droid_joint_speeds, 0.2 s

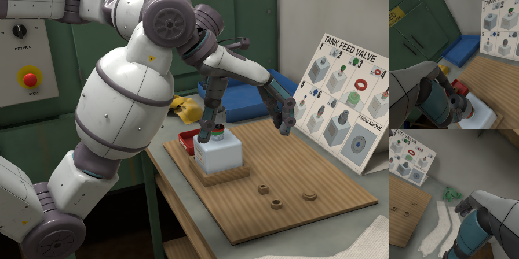R joints 38 -23 -10 128 -27 -112 -7, 601 -33 324, 1 0 -100, 100 0 1, 119, tips 21 -13 152, 30 130 154, 6 130 155. L joints 82 57 -77 114 46 -112 127, 628 363 215, -2 0 -100, -22 -98 0, 17, tips 22 -31 153, 23 -82 155, 9 -55 80. Torso joints 520. Base. Camera 388 -864 732, 13 89 -43, 98 -18 -7

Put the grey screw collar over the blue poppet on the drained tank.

[0.00, 0.00, 0.00, 0.00, 0.00, 0.00, 0.00, 0.00, 0.000, 0.000, 0.000, 0.000, 0.000, 0.000, 0.000, 0.000, 0.000, -0.08, -0.02, -0.02, -0.04, -0.07, 0.06, 0.02, 0.98, 0.000, 0.000, 0.000, 0.000, 0.000, 0.000, 0.000, 0.000, 0.000, 0.000, 0.000, 0.000, 0.00]
